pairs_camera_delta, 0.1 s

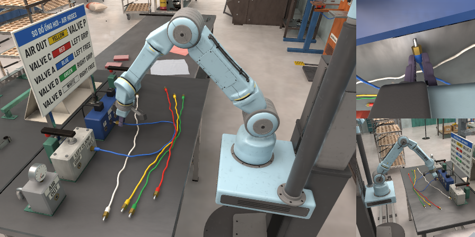R -240 19 1086, -26 76 60, 20 -56 80, 13. Base. Camera 692, 0 -82 -58

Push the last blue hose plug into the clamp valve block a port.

position x=+0 y=+0 z=+0 rotation rx=+0.0 ry=+0.1 rz=+0.0 grip=-13 | base forward=+0 left=+0 turn_left=+0.0
